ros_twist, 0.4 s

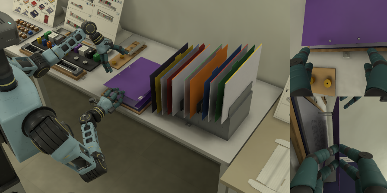R 526 83 65, 97 23 9, -8 -2 100, 0, tips 19 -5 129, 19 5 130, -19 6 130, -19 -5 130. L 635 260 95, 32 -44 -84, -94 -23 -24, 112, tips 19 66 131, 19 -66 131, -19 -66 131, -19 66 131. Base. Camera -123 -1065 1211, 42 61 -67, 79 -62 -7

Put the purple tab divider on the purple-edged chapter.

right_twist: {linear: {x: 0.003, y: 0.002, z: -0.014}, angular: {x: -0.06, y: 0.21, z: 0.02}}
right_gripper: {position: 0.000}
right_thumb: {thumb_x: 0.000, thumb_y: 0.000, thumb_z: 0.000}
right_index: {index_x: 0.000, index_y: 0.000, index_z: 0.000}
right_middle: {middle_x: 0.000, middle_y: 0.000, middle_z: 0.000}
right_ring: {ring_x: 0.000, ring_y: 0.000, ring_z: 0.000}
left_twist: {linear: {x: 0.000, y: 0.000, z: 0.000}, angular: {x: 0.00, y: 0.00, z: 0.00}}
left_gripper: {position: 0.112}
left_thumb: {thumb_x: 0.000, thumb_y: 0.000, thumb_z: 0.000}
left_index: {index_x: 0.000, index_y: 0.000, index_z: 0.000}
left_middle: {middle_x: 0.000, middle_y: 0.000, middle_z: 0.000}
left_ring: {ring_x: 0.000, ring_y: 0.000, ring_z: 0.000}
cmd_vel: {linear: {x: 0.000, y: 0.000}, angular: {z: 0.000}}
